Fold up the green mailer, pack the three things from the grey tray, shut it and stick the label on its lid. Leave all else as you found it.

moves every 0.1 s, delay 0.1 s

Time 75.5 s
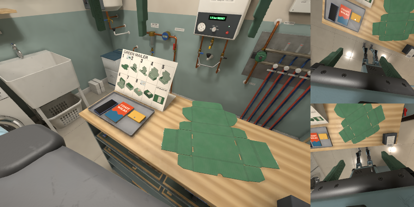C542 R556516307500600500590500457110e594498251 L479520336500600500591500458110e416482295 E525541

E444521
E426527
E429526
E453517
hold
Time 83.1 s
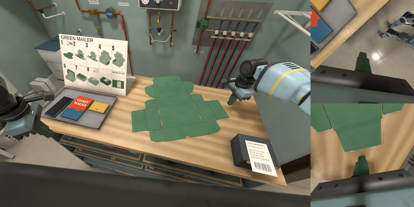C549 R599628363500600500482500598000e608560288 L406606305509600501543497410000e354552243 E506549

L500516505498493494500e502524497
L503514506499494494500e504524500
L507513507499495494500e505524502
L510514507498496494500e506525505
L513513509498497495500e507524509
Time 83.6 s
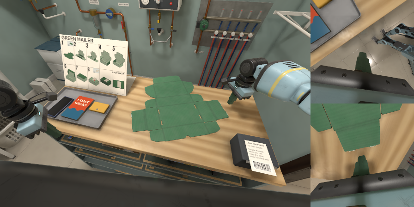C549 R599629363500600500482500598000e608560288 L410615309521598498552487416000e357565244 E506549

L517513510498499495500e509524512
L521512512499500494500e510522515
L523512512499500495500e511520517
L526511512498501496500e513519521
L528507514499503496500e514516523
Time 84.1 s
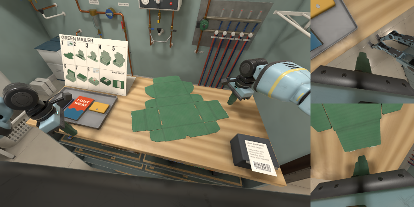C549 R599628363500600500482500598000e608560288 L421621315529596496551481416000e362577253 E506549

L529507514499504497500e515514525
L530505514499505498500e516511526
L531502514500505499500e517507528
L531501514500506500500e517504529
L530501513500506501500e517502529
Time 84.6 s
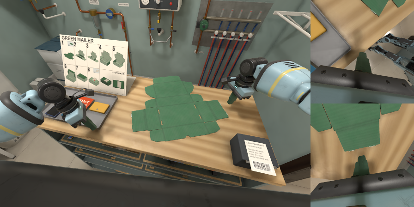C549 R599629363500600500482500598000e608560288 L437623323532594491542478412000e372583268 E506549

L529498513501506501500e517498529
L528497512502507502500e518495528
L526496512502507504500e519493528
L523495512502506505500e518490527
L521495511502506505500e518489525
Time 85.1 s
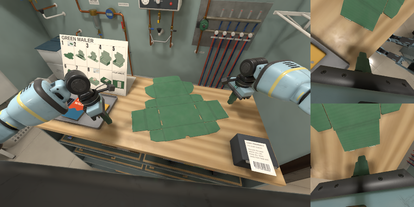C549 R599629363500600500482500598000e608560288 L453622330523597490531483406000e382580284 E506549

L519494511503506505500e516488523
L516493511503506506500e516486521
L514494510503505506500e515486519
L512492510504504506500e513484517
L510495508503504506500e512486515
